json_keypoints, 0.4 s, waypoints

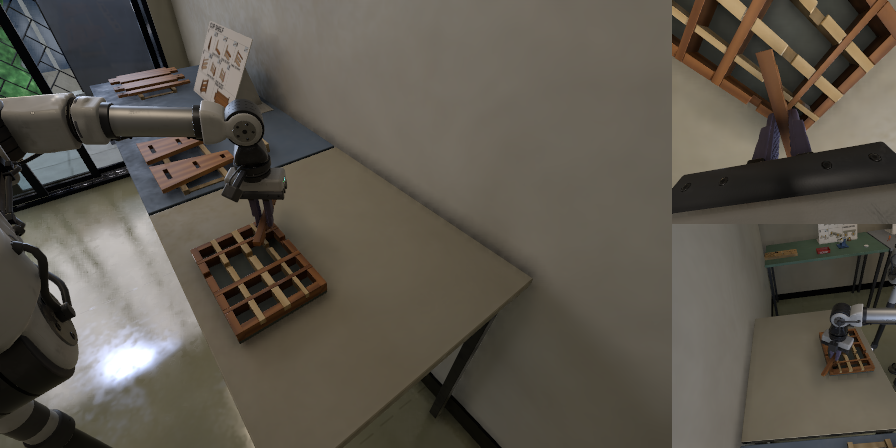R 599 239 73, 0 0 -100, -75 66 0, 13. Base. Camera 391 -282 542, 46 59 -67, 78 -62 -1
{"arm": {"points": [599.1, 239.3, 193.2, 611.6, 228.1, 73.2, 586.7, 250.0, 73.2]}, "base": [0.0, 0.0, 0.000]}

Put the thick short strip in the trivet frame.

{"arm": {"points": [551.7, 219.5, 194.2, 555.0, 210.1, 74.2, 548.1, 229.0, 74.2]}}
